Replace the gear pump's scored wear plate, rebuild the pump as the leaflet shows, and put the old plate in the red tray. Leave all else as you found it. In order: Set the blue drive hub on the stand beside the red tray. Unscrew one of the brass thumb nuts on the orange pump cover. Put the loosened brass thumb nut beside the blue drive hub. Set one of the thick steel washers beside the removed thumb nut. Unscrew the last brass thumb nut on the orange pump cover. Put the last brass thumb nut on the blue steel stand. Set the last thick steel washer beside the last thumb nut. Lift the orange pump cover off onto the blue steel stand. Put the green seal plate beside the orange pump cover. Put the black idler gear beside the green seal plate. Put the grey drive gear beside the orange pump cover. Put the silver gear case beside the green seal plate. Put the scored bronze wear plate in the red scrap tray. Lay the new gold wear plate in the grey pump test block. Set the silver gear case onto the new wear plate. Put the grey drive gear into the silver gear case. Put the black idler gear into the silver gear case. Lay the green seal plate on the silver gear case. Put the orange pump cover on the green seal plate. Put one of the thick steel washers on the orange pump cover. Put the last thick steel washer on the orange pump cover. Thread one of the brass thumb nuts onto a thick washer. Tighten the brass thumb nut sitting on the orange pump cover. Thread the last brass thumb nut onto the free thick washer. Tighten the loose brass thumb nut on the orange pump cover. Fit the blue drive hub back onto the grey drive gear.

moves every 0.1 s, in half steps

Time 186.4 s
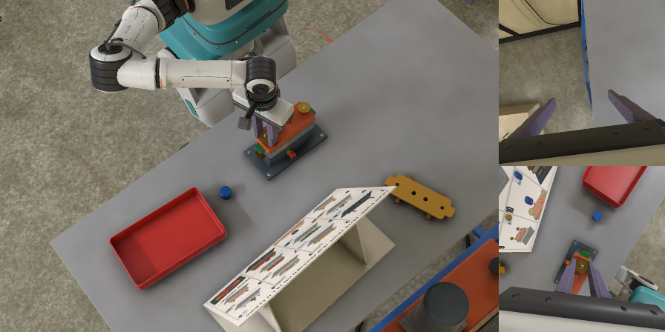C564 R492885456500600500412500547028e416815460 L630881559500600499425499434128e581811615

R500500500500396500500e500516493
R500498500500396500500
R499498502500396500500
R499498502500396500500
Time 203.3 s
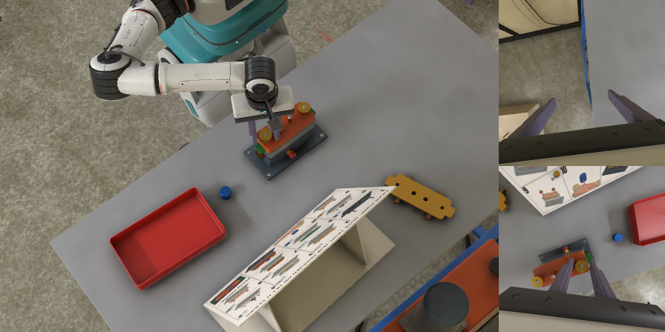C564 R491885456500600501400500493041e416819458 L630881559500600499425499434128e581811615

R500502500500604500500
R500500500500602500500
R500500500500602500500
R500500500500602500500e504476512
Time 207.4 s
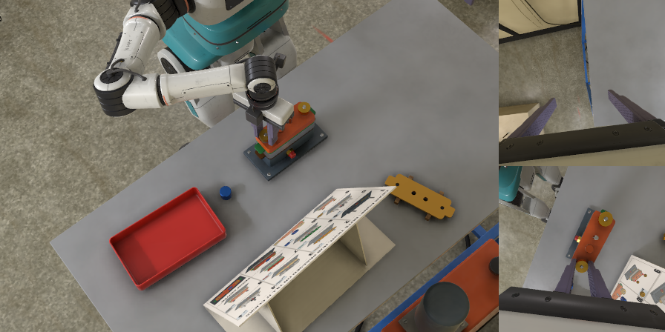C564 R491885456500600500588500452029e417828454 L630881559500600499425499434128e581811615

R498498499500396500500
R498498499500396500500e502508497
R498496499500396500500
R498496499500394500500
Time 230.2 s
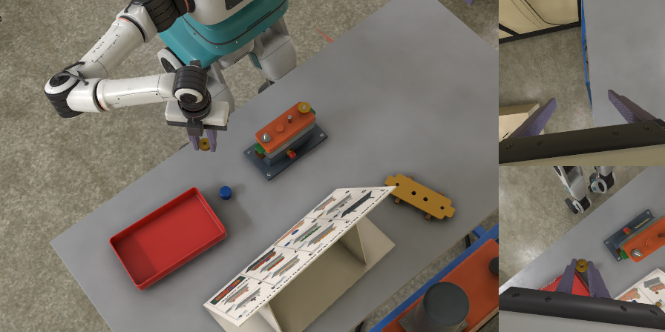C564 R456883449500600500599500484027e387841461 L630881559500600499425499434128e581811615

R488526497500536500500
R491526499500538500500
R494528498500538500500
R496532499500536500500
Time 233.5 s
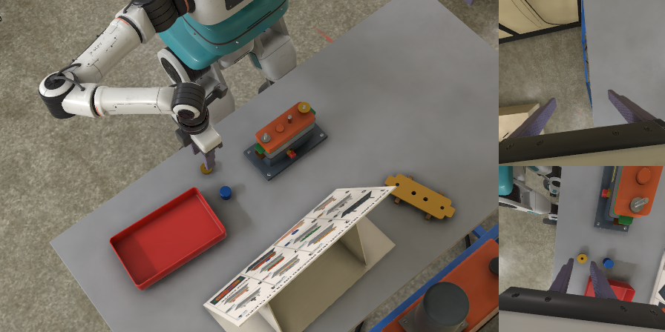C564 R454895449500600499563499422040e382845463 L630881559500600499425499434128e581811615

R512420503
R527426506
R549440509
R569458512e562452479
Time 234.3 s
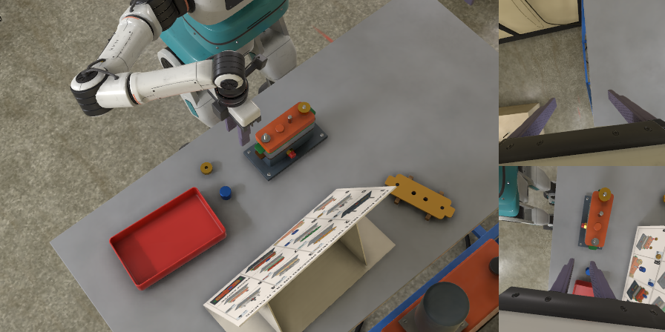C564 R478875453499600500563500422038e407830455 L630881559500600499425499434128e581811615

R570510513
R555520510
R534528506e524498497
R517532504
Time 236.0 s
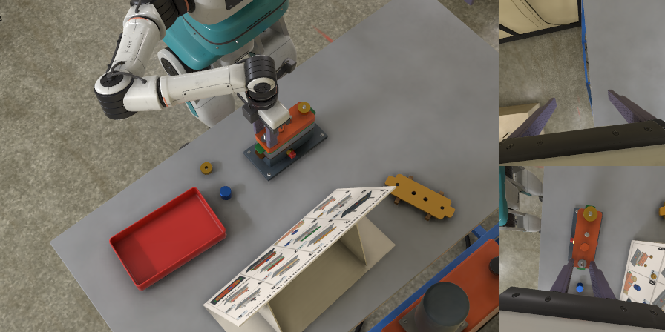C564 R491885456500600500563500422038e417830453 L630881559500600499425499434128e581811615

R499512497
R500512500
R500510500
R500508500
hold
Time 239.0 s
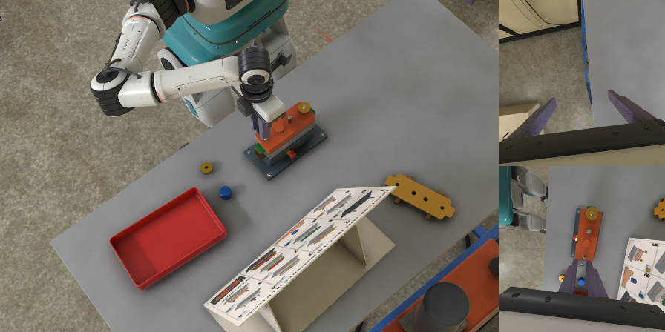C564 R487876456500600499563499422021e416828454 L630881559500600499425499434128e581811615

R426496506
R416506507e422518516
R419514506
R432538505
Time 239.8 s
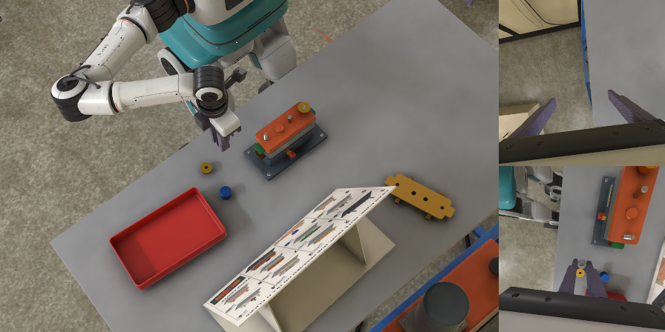C564 R464897457500600500563500422021e391841459 L630881559500600499425499434128e581811615

R502572501
R501560498
R499550497e494508501
R500538500
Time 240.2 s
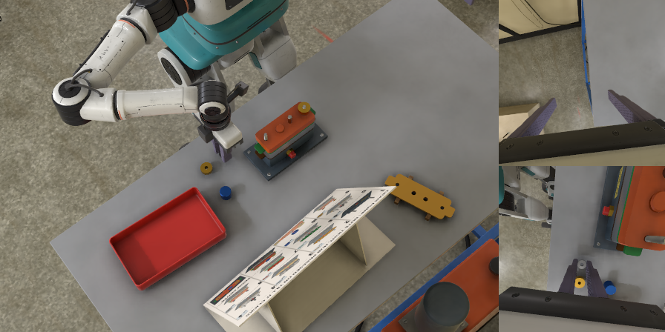C564 R464909457500600500563500422021e390845459 L630881559500600499425499434128e581811615

R501526503
R499516502
R498508499
hold
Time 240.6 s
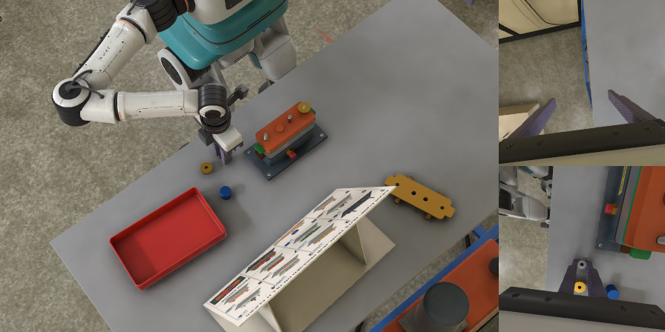C564 R464913457500600500563500422021e389846459 L630881559500600499425499434128e581810615

hold
R500500500500500500515
hold
hold
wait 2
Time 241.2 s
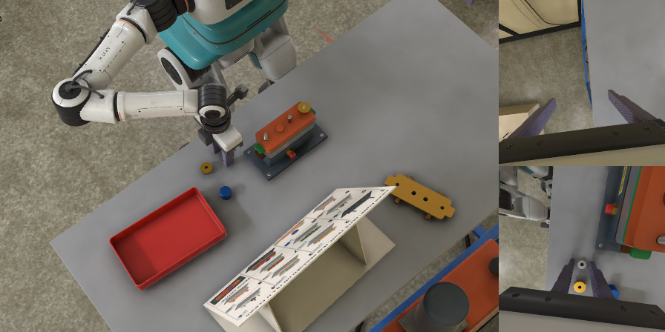C564 R464913457500600500563500422036e389846459 L630881559500600499425499434128e581810615

hold
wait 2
R502492501
R502482501500504500500
R503478499500516500500
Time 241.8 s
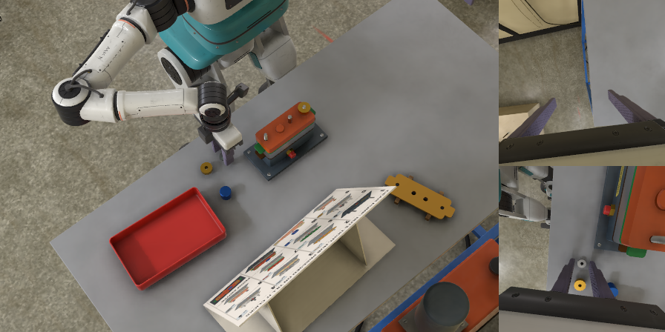C564 R464910457500600500560500420036e389845459 L630881559500600499425499434128e581810615

R503476499500530500500
R501470498500538500500
R500464500500538500500
R500460500500538500500
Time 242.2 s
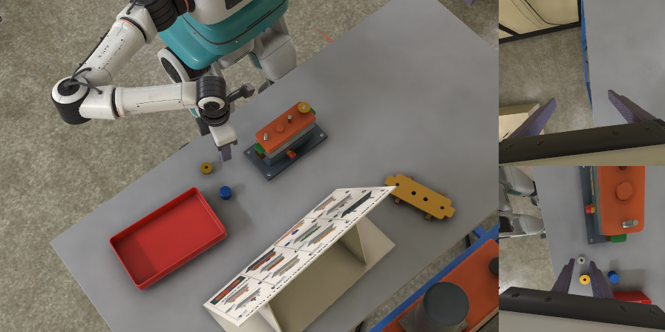C564 R464903457500600499536499407036e390844459 L630881559500600499425499434128e581810615

R500460500500538500505
R498460499500538500500
R499458502502538501500e503480502
R501456503502538501500
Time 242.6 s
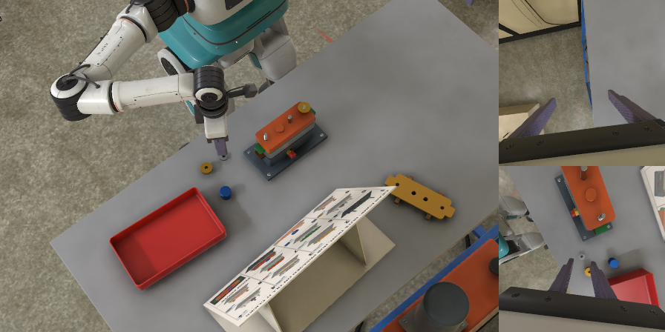C564 R464894458500600500507500400041e390841459 L630881559500600499425499434128e581811615

R502456501499538502500
R504458501500538500500
R506460502500538500500
R509462504500536500500
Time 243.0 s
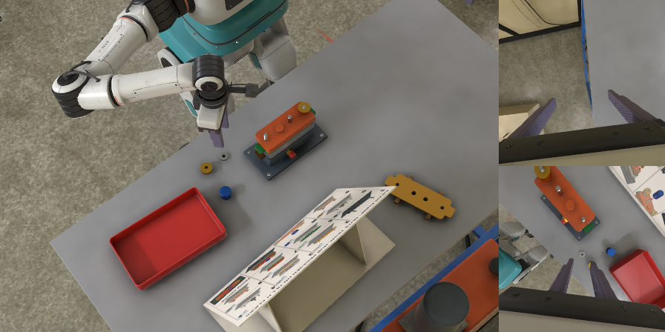C564 R465884458500600500477500403041e392837459 L630881559500600499425499434128e581811615

R514464504500536500500
R520466506500538500500
R526470508500538500500
R529474510500538500500e530470498
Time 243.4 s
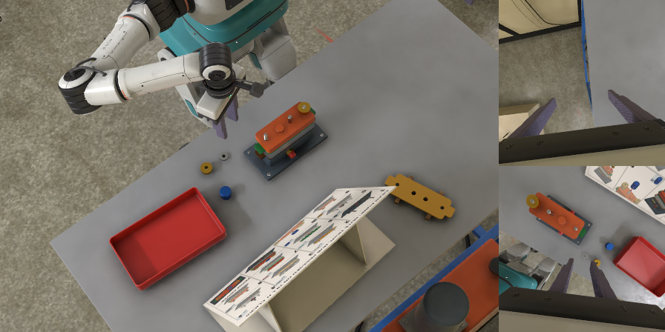C564 R470877460500600500450500413041e398832458 L630881559500600499425499434128e581811615

R531478511500538500500
R534484513500538500500
R538490511500538500500
R538494511500538500500
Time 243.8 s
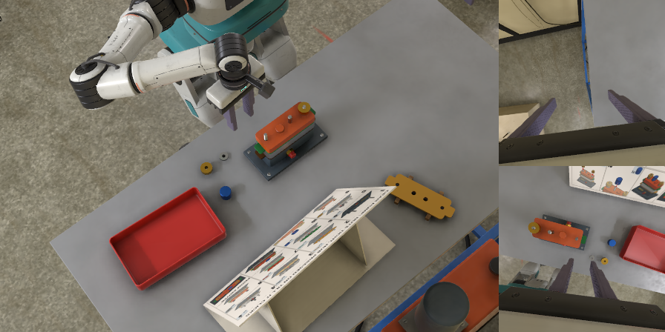C564 R478874463499600500427499432041e405826457 L630881559500600499425499434128e581811615

R539498514500538500500
R541500515500538500500
R542500513500538500500
R540500512501536498500e533476505
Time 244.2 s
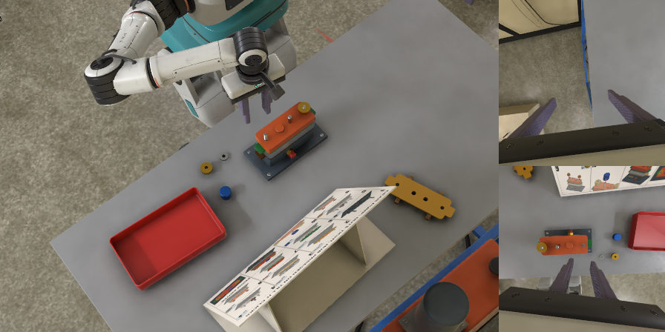C564 R487873466499600500410499456041e414822457 L630881559500600499425499434128e581811615

R539500514499536497500
R539498514498538499500
R540498512500538500500
R543498512500538500500
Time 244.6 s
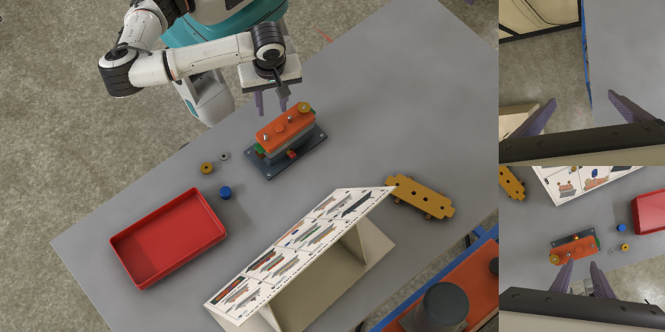C564 R496873468499600500401499484041e422817458 L630881559500600499425499434128e581811615

R540500512500538500500
R539500514501538498500
R537500513499538497500
R534500513498538499500
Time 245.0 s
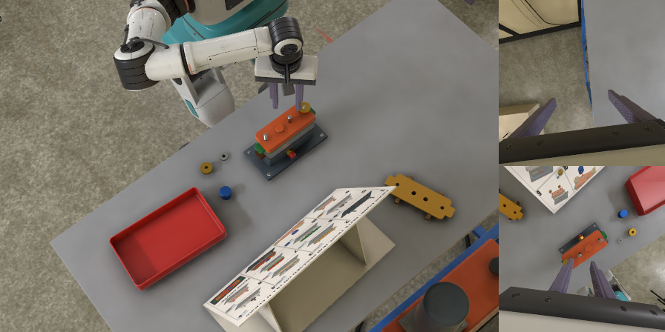C564 R505873471500600500401500514041e430814460 L630881559500600499425499434128e581811615

R533502512500536500500
R529506510500536500500
R525508509500538500500
R520510506501538498500
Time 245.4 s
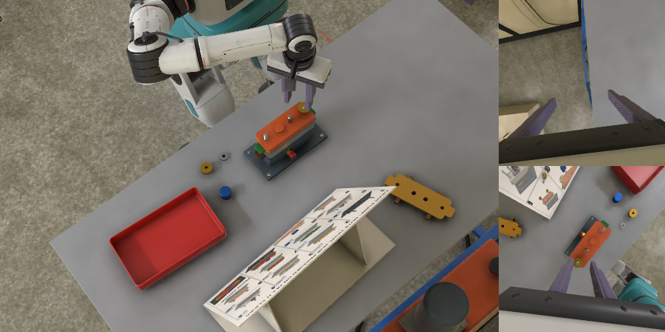C564 R511874474499600500409499542041e437812462 L630881559500600499425499434128e581811615

R514512504501538498500
R509516504500538500500e509490508
R509516504500538500500
R508514503500538500500
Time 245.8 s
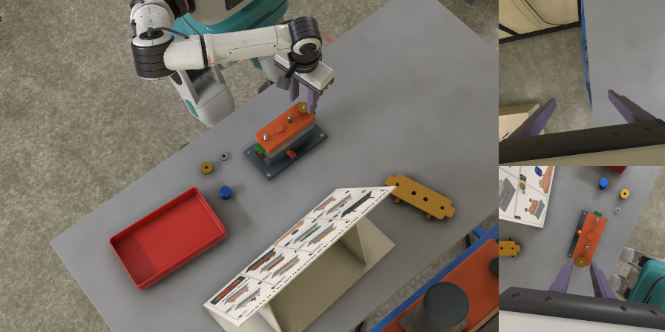C564 R514878474500600501426499567041e439810464 L630881559500600499425499434128e581811615

R503512499500538500500
R500510500498536499500
R500510500498536499500
R500508500500538500500
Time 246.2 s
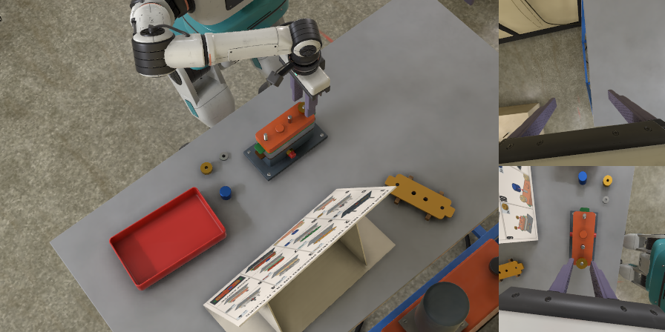C564 R514880474500600500448500585041e439809465 L630881559500600499425499434128e581811615

R500508500500536500500
R500506500500522500500
R500502500
hold
hold
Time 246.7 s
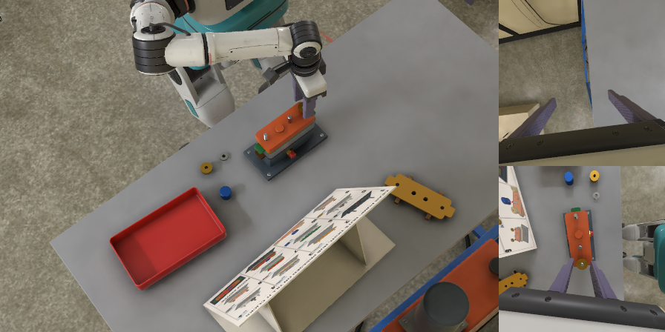C564 R514881474500600500460500592041e439808465 L630881559500600499425499434128e581811615

hold
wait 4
R500506500
R501510498
R503514499
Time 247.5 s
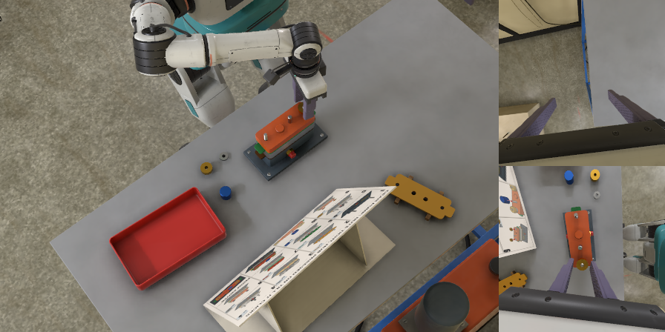C564 R514882474500600500460500592041e439809465 L630881559500600499425499434128e581811615

R502516501
R501514503
R502510501
R500506500
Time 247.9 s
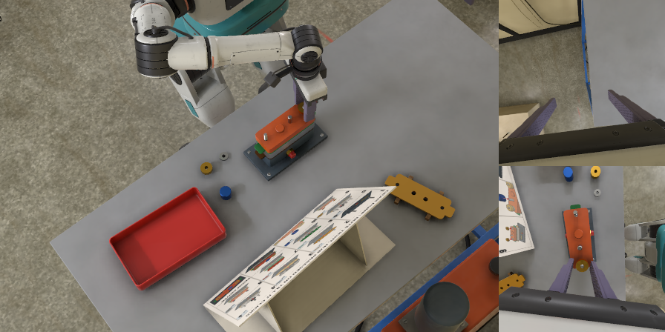C564 R515885474500600500460500592041e440809464 L630881559500600499425499434128e581811615

hold
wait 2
R500500500500500500460
hold
hold
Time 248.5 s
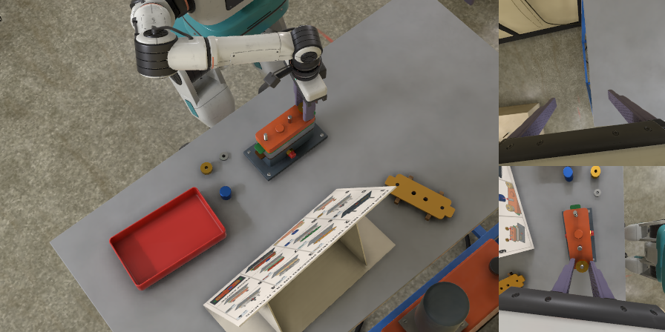C564 R514885474500600500460500592028e440810464 L630881559500600499425499434128e581811615

hold
hold
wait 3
R500500500500490500500
R500500500500480500500
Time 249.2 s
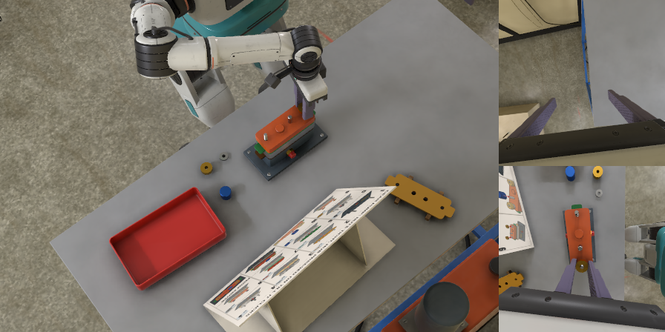C564 R514885474500600500455500590028e440810464 L630881559500600499425499434128e581811615

R500500500500472500500
R500500500500462500500
R500500500500444500500
R500500500500426500500
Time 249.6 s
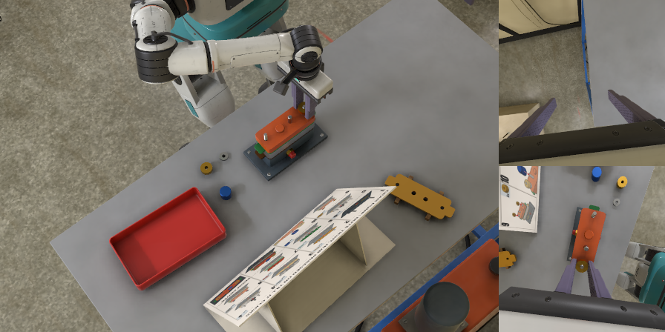C564 R514885474500600500427500568028e440812463 L630881559500600499425499434128e581811615

R500500500500412500500
R498500499500400500500e499518490
R498500499500394500500
R498500499500394500500
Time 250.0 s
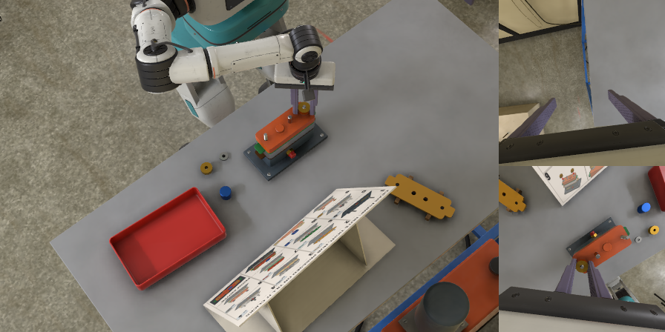C564 R514885475500600500400500498028e440817460 L630881559499600499425499434128e581811615

R498500499500394500500
R498500499500394500500
R498500499500394500500e503516492
R500500500500394500500
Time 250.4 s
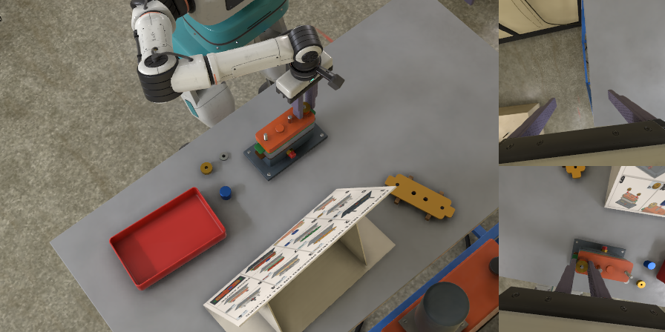C564 R514885475500600500433500425028e440821458 L630881559500600499425499434128e581811615

R500500500500394500500
R500500500500392500500
R500500500500392500500
R498500499500394500500e503512495
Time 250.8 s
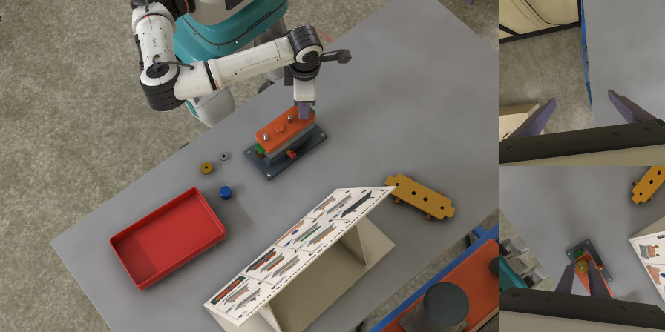C564 R513885474500600500509500400028e441826456 L630881559500600499425499434128e581811615

R498500499500394500500
R500500500500394500500
R499500502500394500500
R499500502500394500500
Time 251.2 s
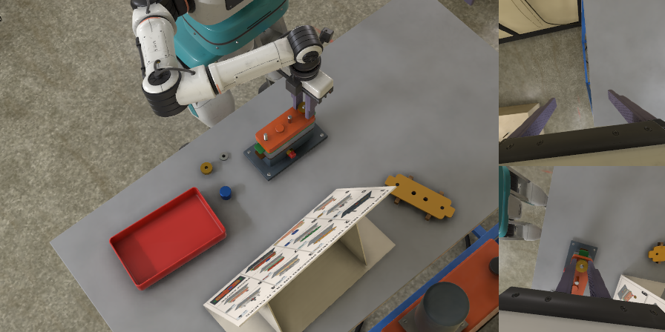C564 R513885474500600500579500439027e442830454 L630881559500600499425499434128e581811615

R499500502500392500500e502512497
R499500502500392500500
R499500502500394500500
R497500501500394500500
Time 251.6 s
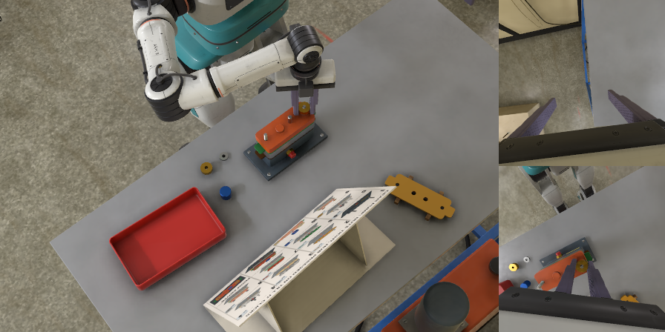C564 R514885474500600500599500516027e443833454 L630881559499600499425499434128e581811615

R497500501500394500500
R497500501500394500500e501508498
R497500501500392500500
R497500501500396500500
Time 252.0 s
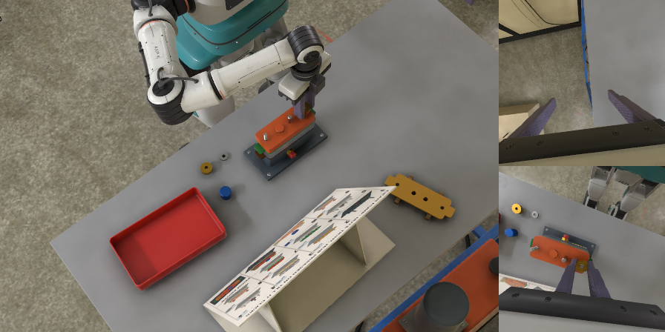C564 R514885474500600500556500583027e444836453 L630881559499600499425499434128e581811615

R496500499500412500500
R496500499500430500500
R496500499500454500500
R496500499500476500500
